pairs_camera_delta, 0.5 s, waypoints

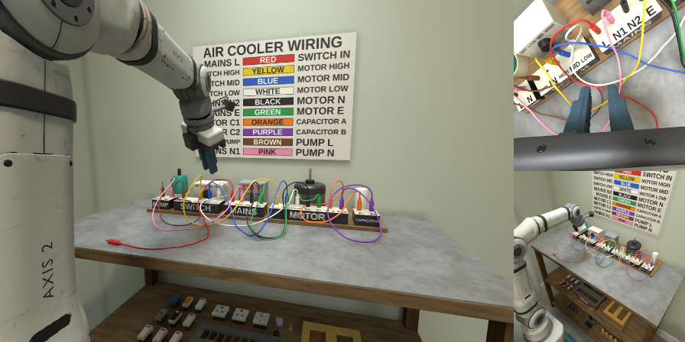R -124 -12 674, 6 79 62, 72 39 -57, 17. Camera 248, 0 -99 -14

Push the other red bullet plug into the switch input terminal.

position x=-65 y=+17 z=-62 rotation rx=-12.2 ry=+16.8 rz=+26.1
